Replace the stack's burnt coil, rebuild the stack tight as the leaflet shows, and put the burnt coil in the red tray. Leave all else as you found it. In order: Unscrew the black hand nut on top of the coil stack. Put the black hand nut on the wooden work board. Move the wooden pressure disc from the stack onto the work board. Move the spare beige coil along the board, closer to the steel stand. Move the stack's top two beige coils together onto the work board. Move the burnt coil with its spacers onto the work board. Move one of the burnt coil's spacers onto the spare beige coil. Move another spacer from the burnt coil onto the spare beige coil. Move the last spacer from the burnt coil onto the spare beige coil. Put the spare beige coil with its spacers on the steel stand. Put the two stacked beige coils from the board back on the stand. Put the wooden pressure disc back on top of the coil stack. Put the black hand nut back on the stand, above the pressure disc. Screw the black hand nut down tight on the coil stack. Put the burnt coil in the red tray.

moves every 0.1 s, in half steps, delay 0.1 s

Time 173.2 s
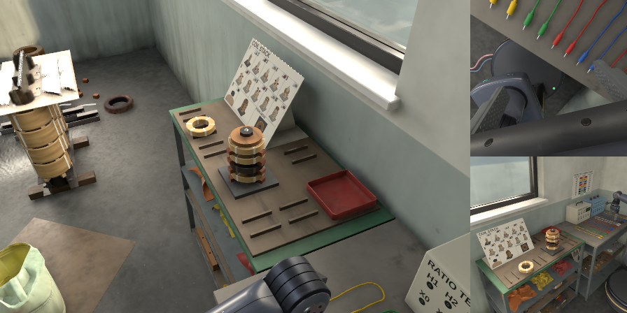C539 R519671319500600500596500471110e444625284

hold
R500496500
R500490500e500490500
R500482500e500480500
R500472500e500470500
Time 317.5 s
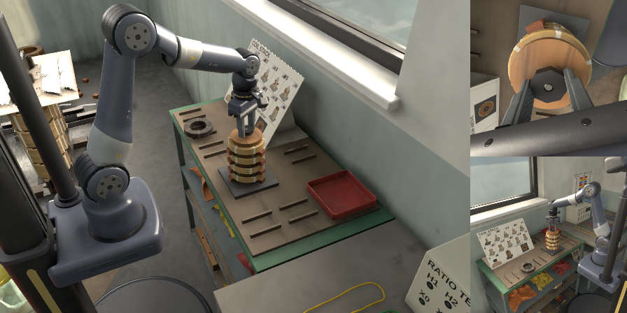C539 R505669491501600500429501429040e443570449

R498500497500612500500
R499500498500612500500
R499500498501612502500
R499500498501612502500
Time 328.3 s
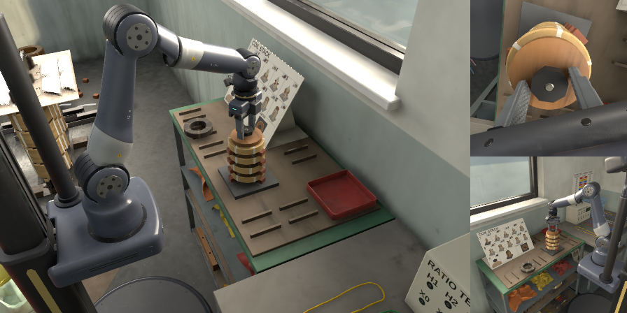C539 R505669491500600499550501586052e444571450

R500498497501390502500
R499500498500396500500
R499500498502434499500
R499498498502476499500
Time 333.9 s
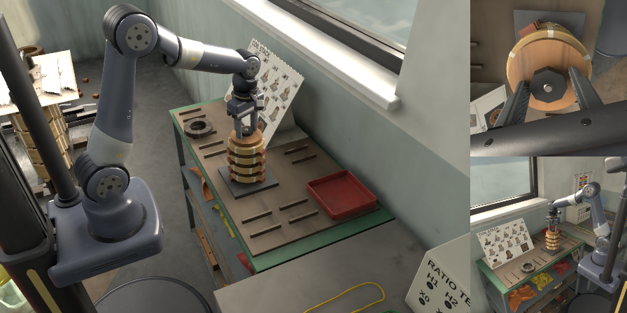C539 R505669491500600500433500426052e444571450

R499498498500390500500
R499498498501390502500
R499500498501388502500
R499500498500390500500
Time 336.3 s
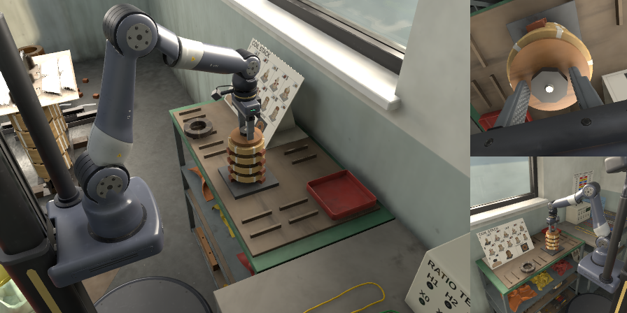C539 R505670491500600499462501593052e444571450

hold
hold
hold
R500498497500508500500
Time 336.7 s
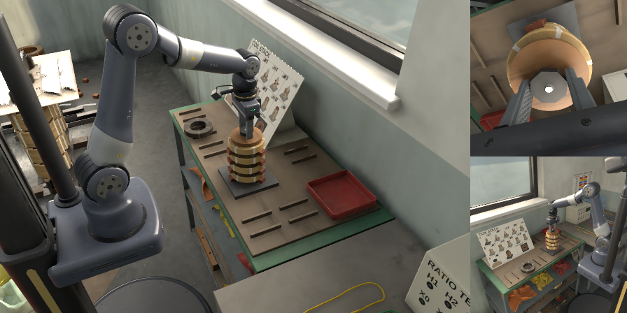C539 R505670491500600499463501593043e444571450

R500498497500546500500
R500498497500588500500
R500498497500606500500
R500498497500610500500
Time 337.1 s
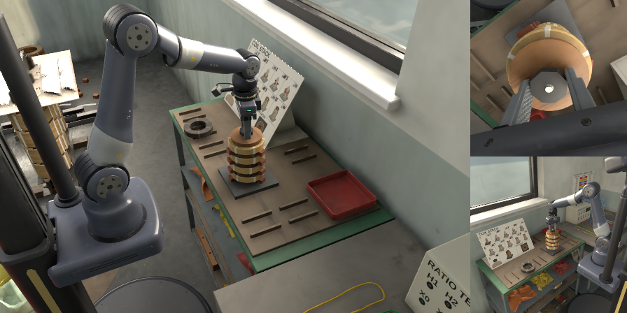C539 R505670491500600499496501600043e444571450

R500498497500612500500
R500498497500612500500
R499498496500612500500
R499498496500610500500
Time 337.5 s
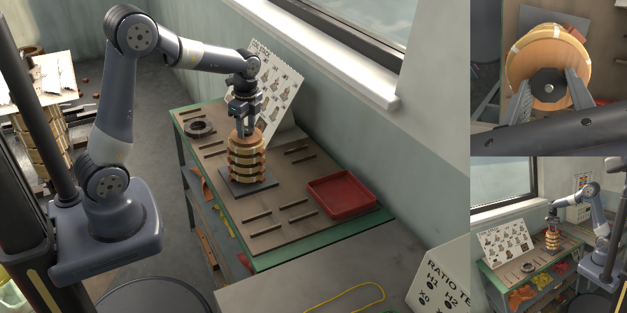C539 R505670492500600500571500570043e444571450

R499498496500610500500
R499498496500612500500
R499498496500612500500
R499498496500614500500
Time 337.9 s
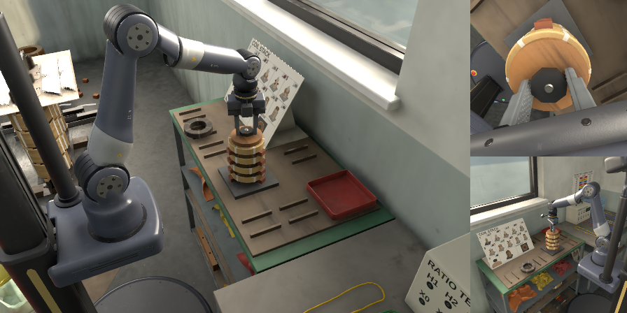C539 R505670492500600500600500495043e444571450

R498498494500610500500
R498498494500610500500
R496498495498610501500
R496498495498614501500
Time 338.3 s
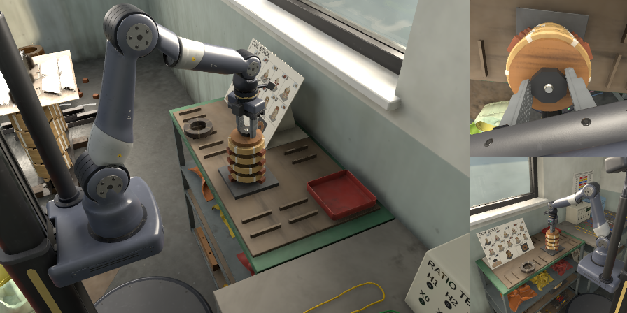C539 R506670492500600501563501423043e444571450

R496498495500612500500
R498498497500612500500
R498498497498612501500
R498498497498610501500
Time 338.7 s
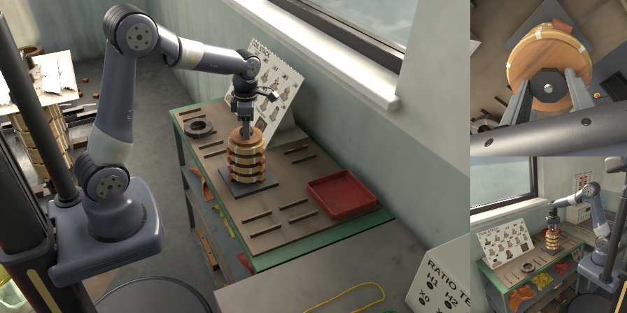C539 R506670491501600501484501401043e444571450

R498498497500610500500
R496498498500610500500
R496498498500612500500
R497498500500612500500
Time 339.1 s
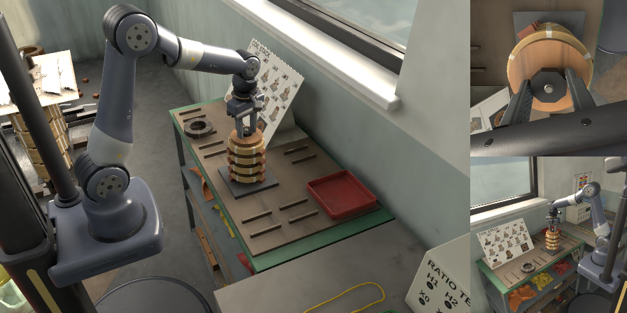C539 R505670491501600500416501445043e444571450

R499498498500610500500
R499498498500610500500
R499498498500614500500
R499498498500606500500
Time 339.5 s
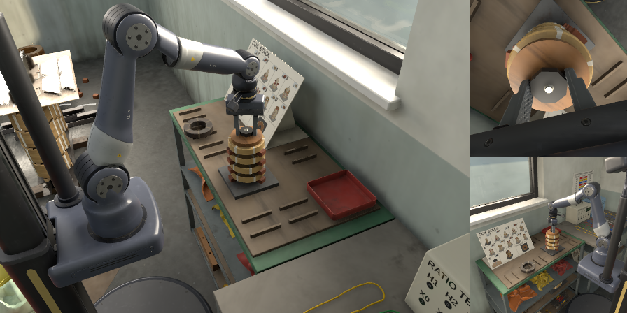C539 R505670491501600500403501525043e444571450

R499498498500564500500
R499498498500524500514
R499498498501504502509
hold
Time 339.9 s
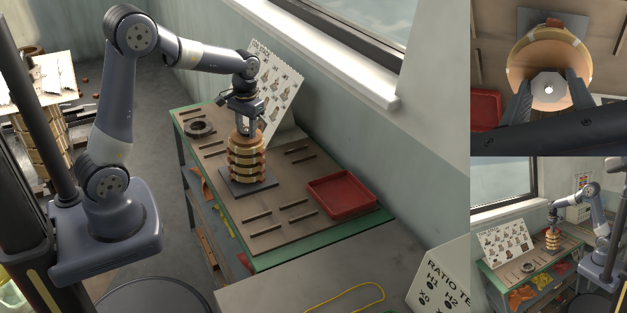C539 R505670491501600499427501569043e444571450

R500500497
R500500497500492500500
R499500498500452500500
R499498498500412500500
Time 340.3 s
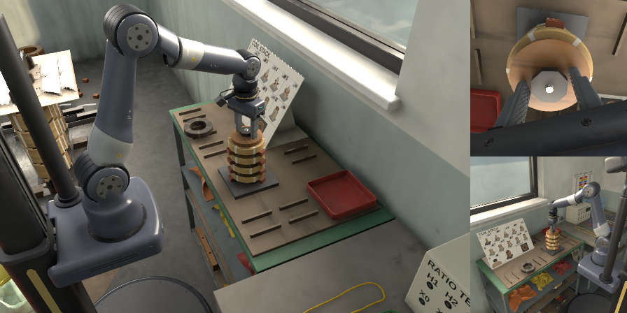C539 R505670491500600500426500568052e444571450

R499498498500394500500
R500498500502390499500
R500500500502390499500
R499500498500388500500
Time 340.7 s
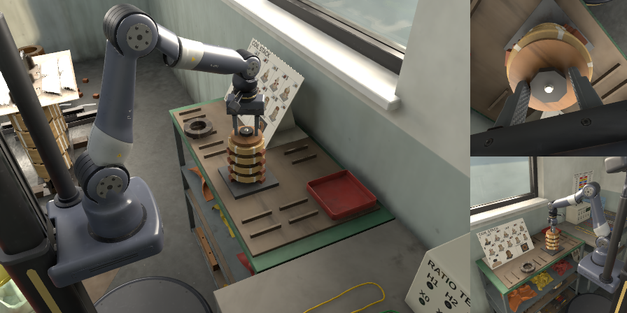C539 R505670491500600500400500501052e444571450

R499500498500390500500
R499498498500388500500
R500498497500390500500
R500498497500390500500
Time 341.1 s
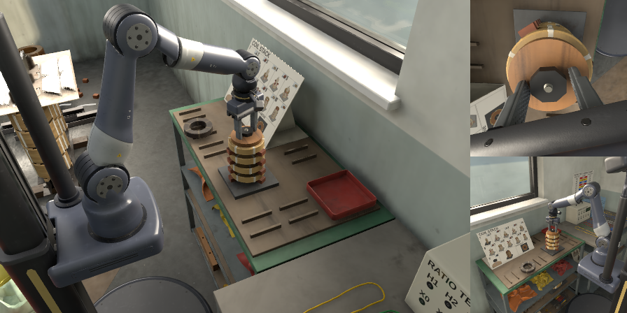C539 R505670491500600500433500426052e444571450

R499500498500388500500
R499500498500388500500
R499498498500390500500
R499498498500390500500
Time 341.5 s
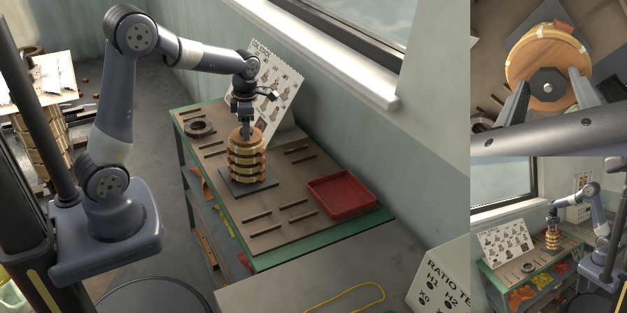C539 R505670491500600500510500400052e444571450

R499498498500390500500
R499500498500390500500
R499500498500388500500
R499498498500390500500
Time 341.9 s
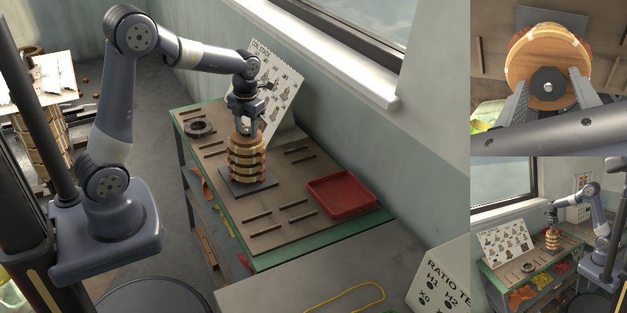C539 R505670491500600500580500441052e444571450

R499498498500388500500
R500498497500388500500
R500500497500388500500
R499500498500390500500
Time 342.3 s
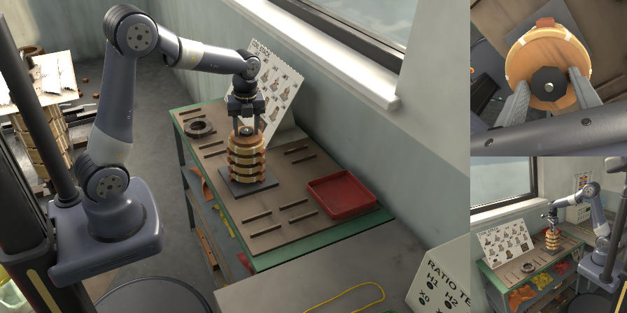C539 R505670491500600500598500520052e444571450

R499500498500388500500
R499498498500390500500
R499498498500392500500
R499498498500390500500
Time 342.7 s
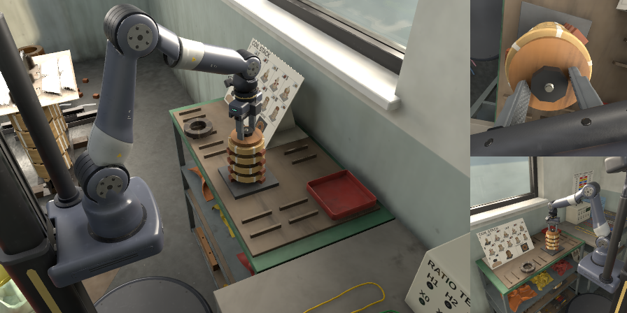C539 R505670491500600500551501586052e444571450

R499498498500388500500
R500500497500396500500
R500500497500436500500
R499500498500476500500
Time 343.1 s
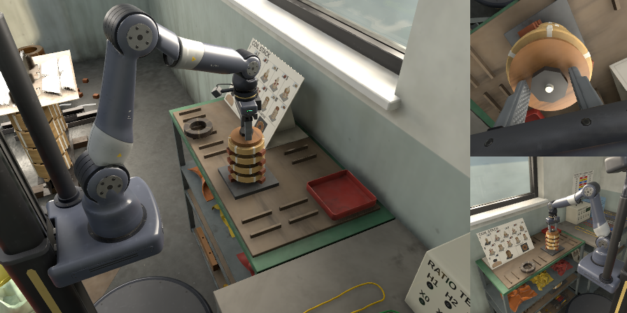C539 R505670491500600499473501596052e444571450

R499498498
hold
R500498497503502500478
hold
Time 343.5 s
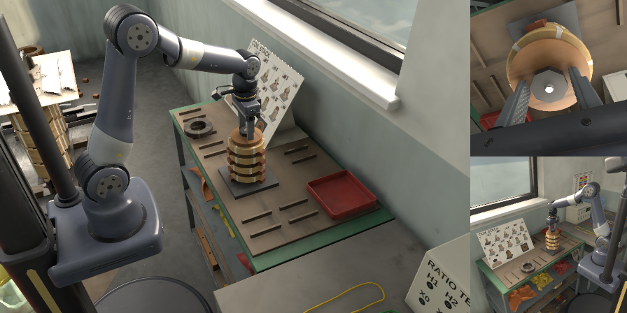C539 R505670491500600499463501593052e444571450

R499500498500500500500
hold
R498500497500508500500
R498500497498544501500
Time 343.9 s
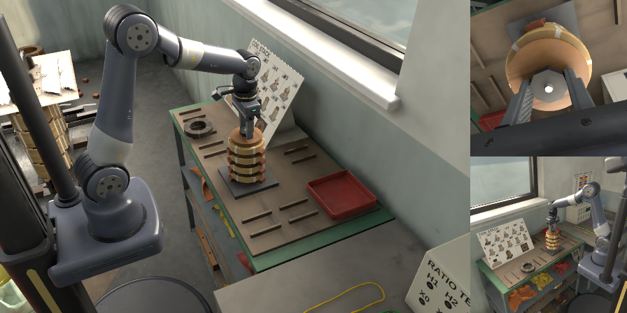C539 R505670491500600500463500593041e444571450

R498500497498580501500
R499500496497598500500
R499500496497602500500
R499500496498604501500
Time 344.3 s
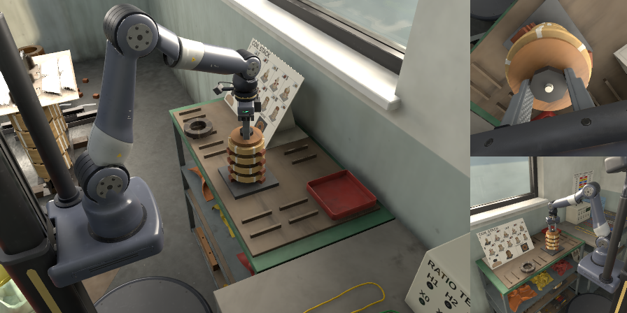C539 R505670491500600500512500599041e444571450

R498500497498602501500
R498500497498604501500
R498500497498604501500
R498500497498604501500
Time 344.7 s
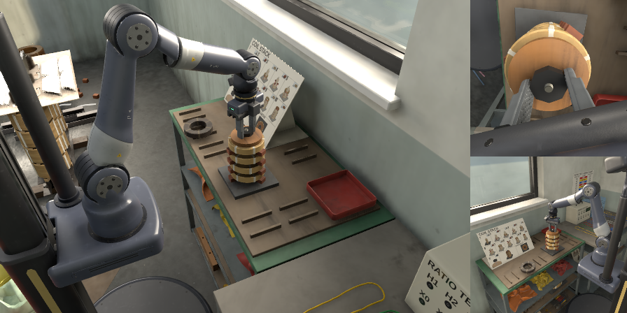C539 R505670491500600500578500563041e444571450

R498500497498602501500
R498500497500602503500
R498500497500600503500
R498500497501600502500
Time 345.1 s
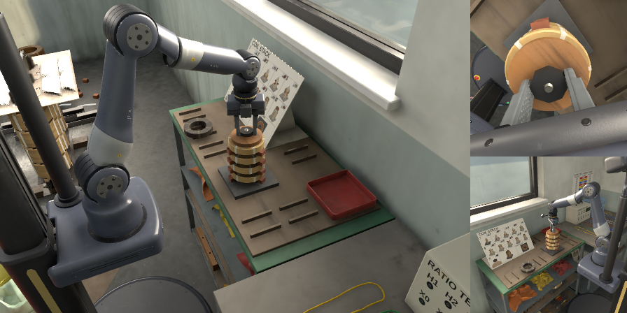C539 R505670491500600500599500489041e444571450

R498500497501604502500
R498500497501602502500
R498500497501604502500
R498500497501602502500
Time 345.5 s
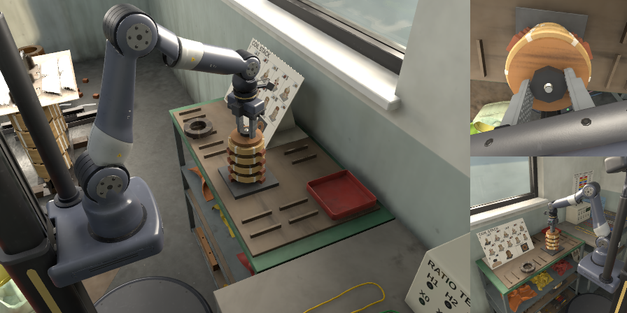C539 R505670491501600500564500423041e444571450

R498500497501604502500
R498500497501602502500
R498500497501604502500
R498500497500604500500
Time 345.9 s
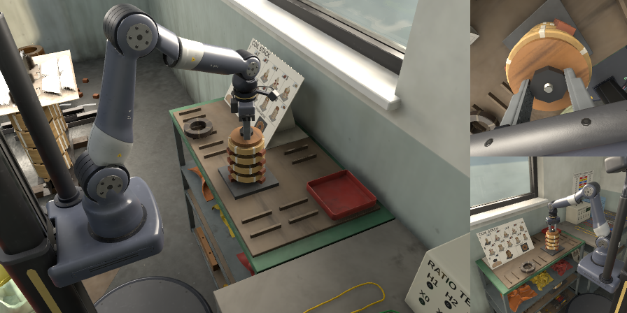C539 R505670491500600500493500400041e444571450

R498500497500604500500
R498500497500604500500
R498500497500600500500
R498500497500582500500
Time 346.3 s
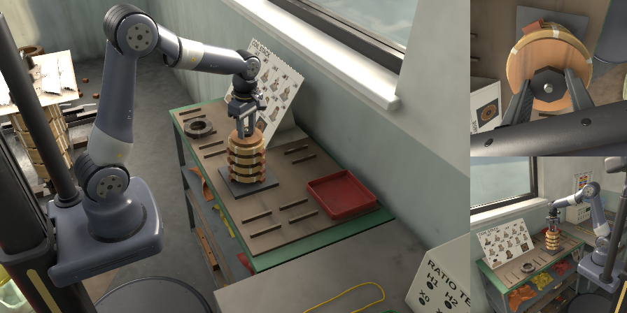C539 R505670491500600500426500433041e444571450

R498500497500560500500
R498500497500548500500
R498500497500548500500
R498500497500548500500
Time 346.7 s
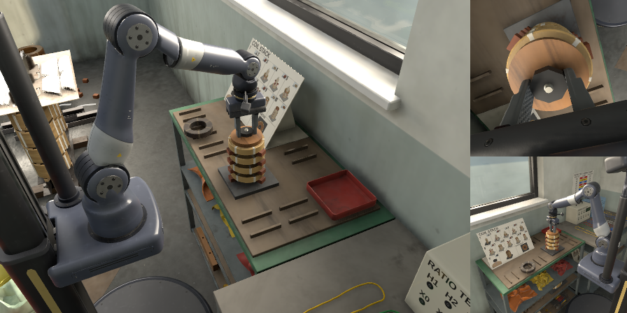C539 R505670491500600500403500476041e444571450

R498500497500548500500
R498500497500548500500
R498500497500546500500
R498500497500546500500
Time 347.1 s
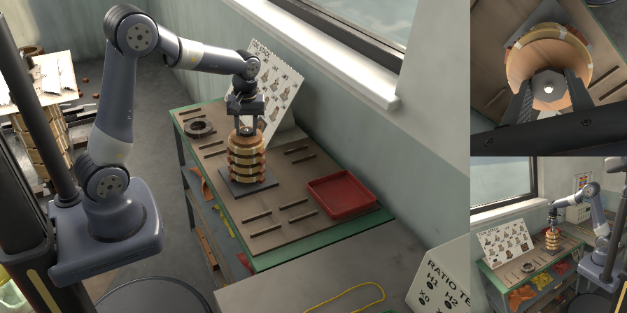C539 R505670491500600500401500511041e444571450

R498500497500548500500
R499498498500492500500
hold
hold
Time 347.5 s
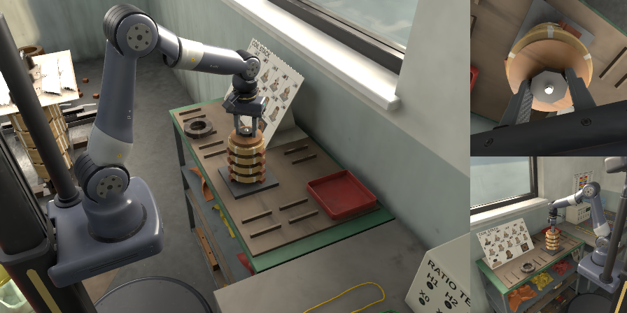C539 R505670491500600500404500526042e444571450

hold
hold
R499498498500500500515
R499498498500500500510
hold
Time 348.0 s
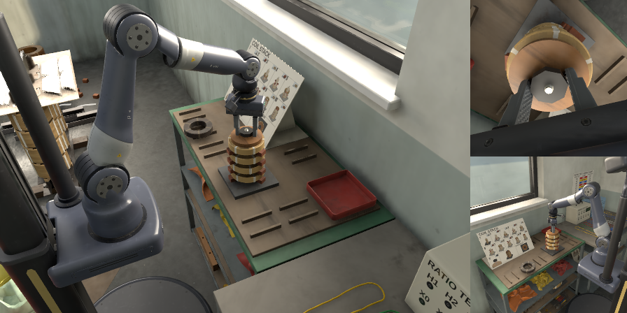C539 R505670491500600500402500522048e444571450

hold
R499496498
R499484498
R494468505
R478456524500498500500
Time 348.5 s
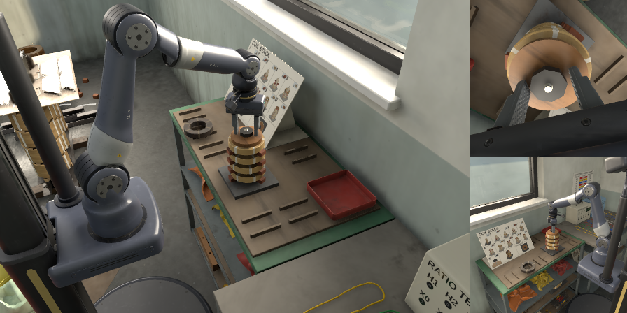C539 R505669491500600500402500522052e444570449

R460456546500494500490
R441474568500490500500
R429492582500488500500
R424504588500488500500
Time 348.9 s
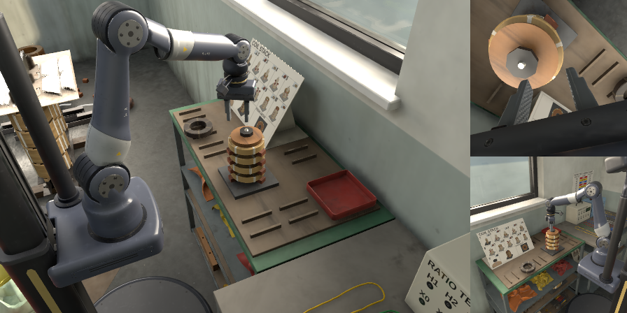C539 R497661501501600500402501518042e438569450

R422508589501488502500
R424514585501488502500
R424522585501488502500
R427530583503488500500
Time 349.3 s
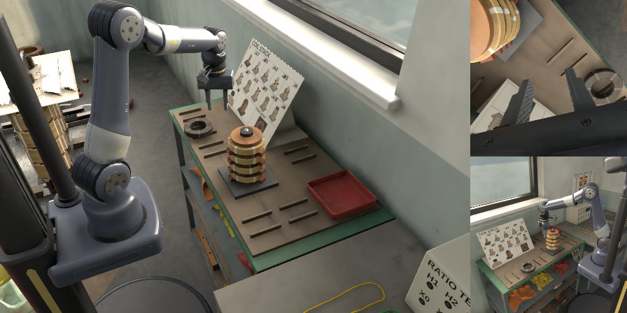C539 R480663520500600499400500509042e435570458

R429540582503488500500
R432552579501488502500
R436560574500488500500
R438568570500488500500
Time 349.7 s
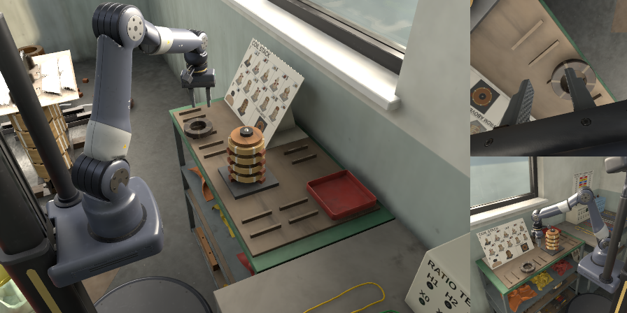C539 R465671538500600500400500500042e433575470

R441572565501488502500
R444576562503488500500
R449572559503490500500
R461554545501492502500
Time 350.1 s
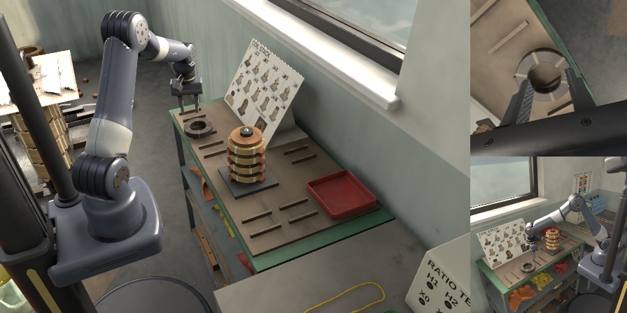C539 R452687553500600499400500491042e430584485

R477532525
R490514510503498500500
hold
hold
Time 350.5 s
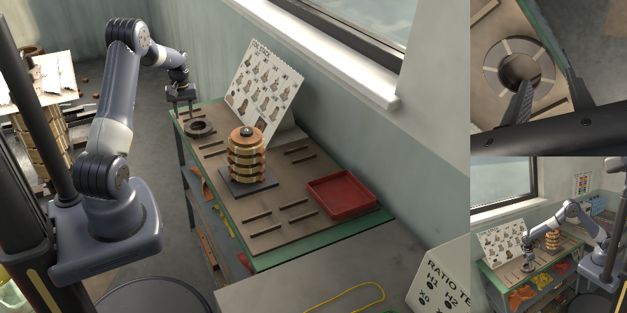C539 R446696560500600500401500487042e429590492

R500498497500500500500
R500504497
R502524496
R504546495
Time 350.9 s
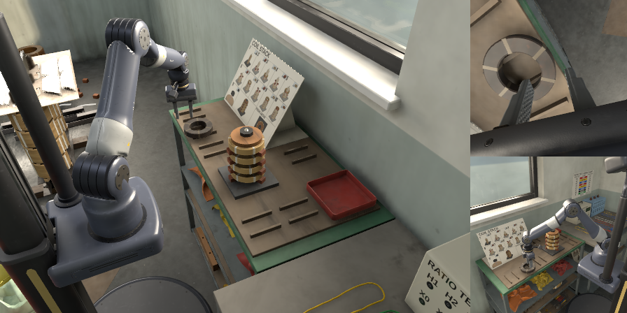C539 R446696560500600500401500487042e429590492

R504562495
R502564496
R500546497
R500524497
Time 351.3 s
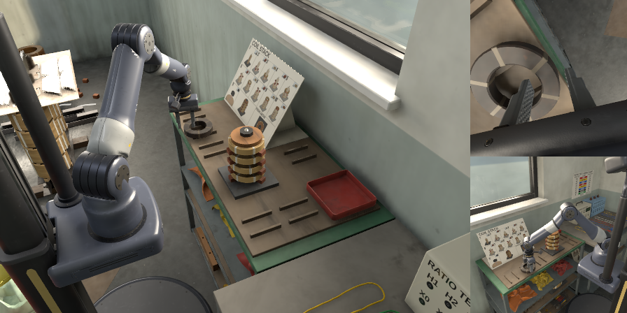C539 R447708560500600500401500487042e430596497

hold
hold
R499498498500500500469
hold
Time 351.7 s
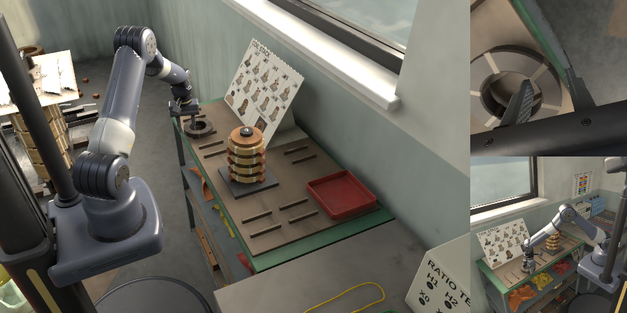C539 R447712560500600500401500487042e431598498

hold
hold
hold
hold
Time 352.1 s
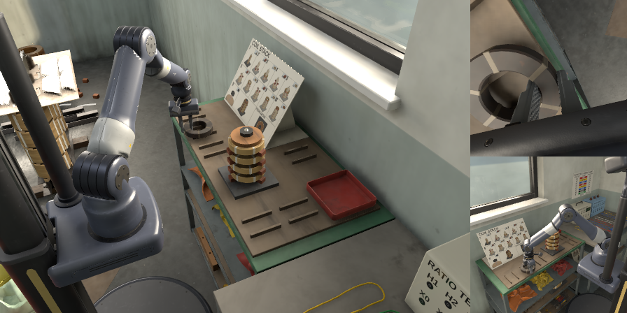C539 R447712560500600500401500487024e431598498

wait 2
R500486497
R502468496
R509436496
R516408491502502496500
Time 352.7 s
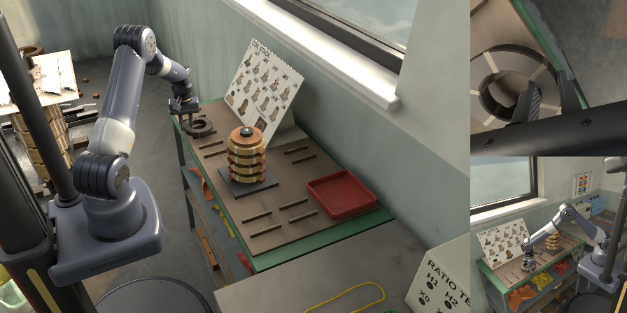C539 R447708559498600499401498487024e431597497

R529400478502504496500
R543404465500506497500
R556416458499508498500
R562422453500508497500
